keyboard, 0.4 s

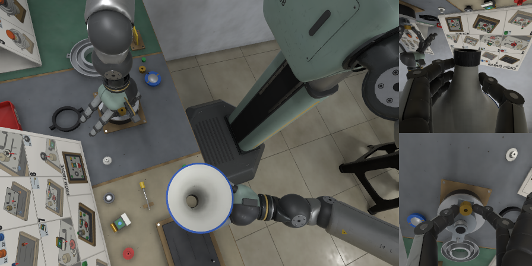R -84 679 308, 0 100 0, -80 0 -61, 20, tips 0 -19 145, 23 100 131, 0 19 146, -23 102 130. L 110 592 57, -99 12 10, -10 -3 -99, 38, tips 0 29 145, 23 -25 146, 0 -26 146, -23 -33 146. Base. Camera 766, 19 92 35, 98 -20 0

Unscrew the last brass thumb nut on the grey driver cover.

R> r1 s1 q1 x18 thumb 0 6 -2 index 0 -3 2 middle 0 -9 -3 ring 0 -2 2 L> x15
